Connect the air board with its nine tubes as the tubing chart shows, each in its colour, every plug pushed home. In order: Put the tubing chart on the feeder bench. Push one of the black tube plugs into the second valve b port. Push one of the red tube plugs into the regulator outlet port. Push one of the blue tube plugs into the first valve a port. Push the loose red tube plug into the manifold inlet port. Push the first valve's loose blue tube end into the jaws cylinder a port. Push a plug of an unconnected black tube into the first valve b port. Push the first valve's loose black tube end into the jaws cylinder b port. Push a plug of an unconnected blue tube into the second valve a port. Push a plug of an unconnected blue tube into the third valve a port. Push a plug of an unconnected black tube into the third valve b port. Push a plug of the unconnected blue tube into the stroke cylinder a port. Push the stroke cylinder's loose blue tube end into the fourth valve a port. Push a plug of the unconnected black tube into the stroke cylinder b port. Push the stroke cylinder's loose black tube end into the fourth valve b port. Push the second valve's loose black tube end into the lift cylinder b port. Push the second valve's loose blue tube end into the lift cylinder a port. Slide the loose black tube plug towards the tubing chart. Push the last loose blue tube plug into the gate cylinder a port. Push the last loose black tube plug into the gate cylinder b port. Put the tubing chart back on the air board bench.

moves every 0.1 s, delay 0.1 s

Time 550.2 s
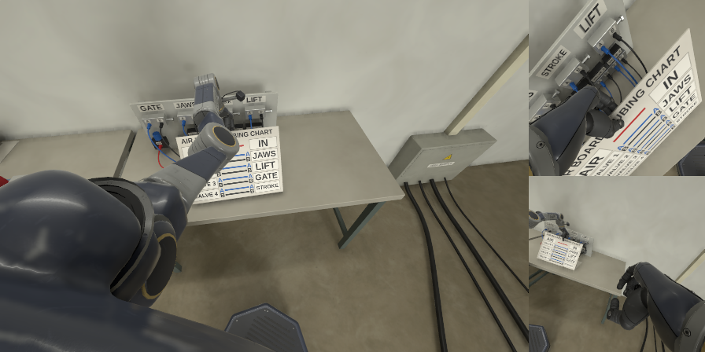C552 R648558249461590522494474596010t518530606i517565608m507544574r490540566l479539559e622570187 L466642411505591459488460409000t515459624i522446624m505449625r489453619l473449610e472583333 E528552

hold
L499501499
hold
hold
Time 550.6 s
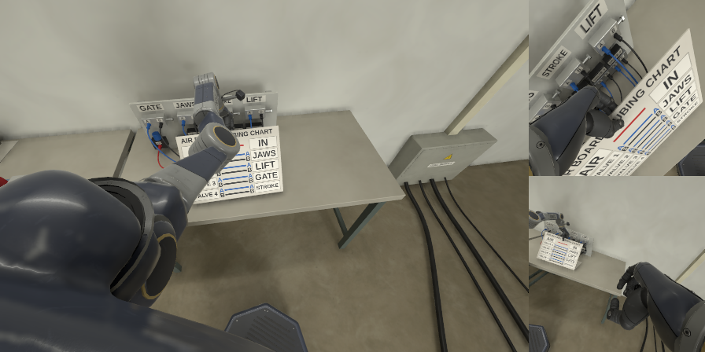C553 R648558249461590522494474596010t518530606i517565608m507544574r490540566l479539559e622570186 L466642410505591459488459409000t515459624i522446624m505449625r489453619l473449610e473582332 E528552

hold
hold
L499500500
hold
Lt500465481
